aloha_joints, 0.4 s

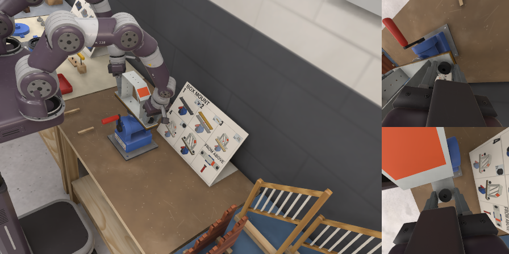R joints 13 34 46 72 30 37 -123, 462 -216 246, 0 31 -95, 99 -10 -3, 42. L joints -14 48 17 93 46 25 116, 461 20 247, 0 -31 -95, 57 78 -26, 41. Torso joints 980. Base. Camera -134 -985 1113, 55 50 -67, 77 -62 18
[-0.240, 0.832, 0.293, 1.627, 0.811, 0.436, 2.025, 0.43, 0.233, 0.585, 0.797, 1.258, 0.522, 0.642, -2.139, 0.44, 0.980, 0.000, 0.000, 0.000]

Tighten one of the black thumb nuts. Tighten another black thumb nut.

[-0.242, 0.872, 0.211, 1.677, 0.826, 0.426, 2.622, 0.39, 0.233, 0.550, 0.872, 1.196, 0.506, 0.659, -2.740, 0.41, 0.980, 0.000, 0.000, 0.000]
